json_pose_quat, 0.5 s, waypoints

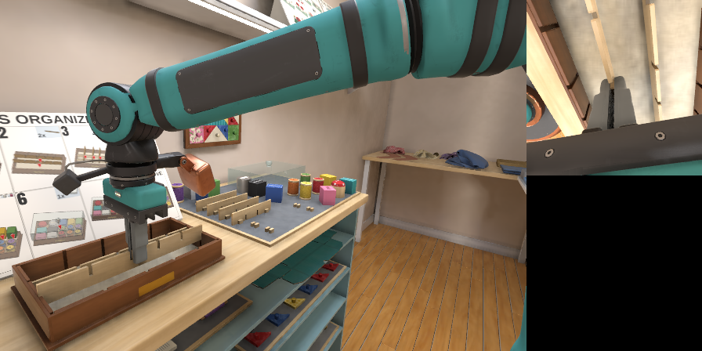R 672 11 901, 0 0 -100, 93 -37 0, 3. Camera 365 355 1136, 27 -94 -22, -96 -28 4
{"arm": {"position": [0.672, 0.011, 0.901], "rotation": [0.001, 0.826, 0.563, 0.000], "gripper": 0.003}}

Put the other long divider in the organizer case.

{"arm": {"position": [0.673, 0.012, 0.888], "gripper": 0.000}}
